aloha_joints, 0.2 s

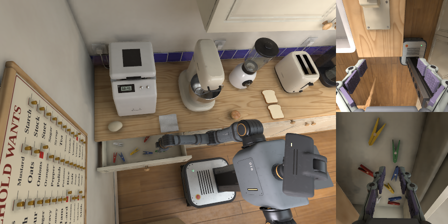R joints 11 8 104 5 -106 1, 498 -261 821, 16 -5 -99, 0 100 -5, 30. L joints 0 136 118 133 -70 20, 403 338 1117, 0 0 -100, 0 -100 0, 106. Torso joints 701. Camera 618 -13 2055, -16 -37 -91, -98 15 12
[-0.005, 2.377, 2.054, 2.314, -1.224, 0.349, 1.00, 0.190, 0.132, 1.815, 0.081, -1.845, 0.011, 0.28, 0.701]

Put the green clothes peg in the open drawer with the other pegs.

[-0.002, 2.374, 2.055, 2.312, -1.226, 0.351, 1.00, 0.320, 0.155, 1.804, 0.130, -1.920, 0.023, 0.28, 0.701]
